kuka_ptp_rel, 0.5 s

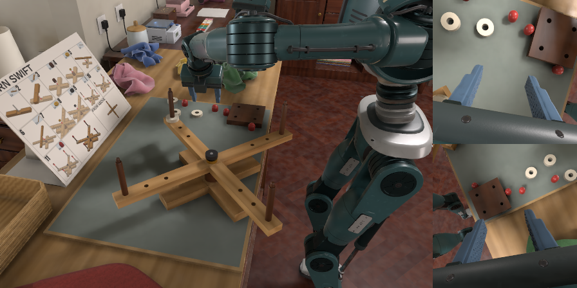R joints 80 66 -74 117 102 -70 152, 424 -190 252, 13 49 -86, 97 -24 1, 54. L joints 94 26 -113 87 -69 50 -36, 499 30 134, 0 -41 -91, -100 -5 2, 61. Torso joints 479. Base. Camera 272 927 645, 17 -79 -59, -98 -21 0

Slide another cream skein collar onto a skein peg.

R: PTP_REL {A1 -0.04, A2 0.41, A3 0.05, A4 0.34, A5 -0.14, A6 0.02, A7 -0.25}
L: PTP_REL {A1 -11.24, A2 -15.85, A3 1.79, A4 -22.14, A5 -0.83, A6 -7.97, A7 3.64}
